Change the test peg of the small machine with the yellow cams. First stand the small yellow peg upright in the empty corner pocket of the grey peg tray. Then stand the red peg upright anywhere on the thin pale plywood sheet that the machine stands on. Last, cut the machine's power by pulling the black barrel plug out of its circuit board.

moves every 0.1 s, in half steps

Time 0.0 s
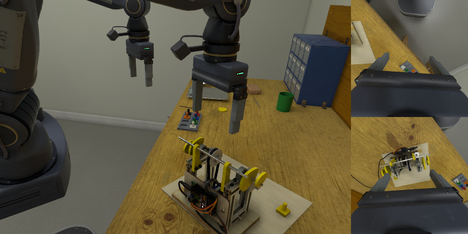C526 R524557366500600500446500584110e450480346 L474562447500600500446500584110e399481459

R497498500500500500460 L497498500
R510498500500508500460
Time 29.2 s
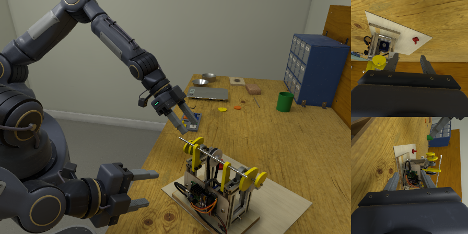C526 R490594353568540561530409527060e402514291 L515586410562571466548500588060e424504469

done
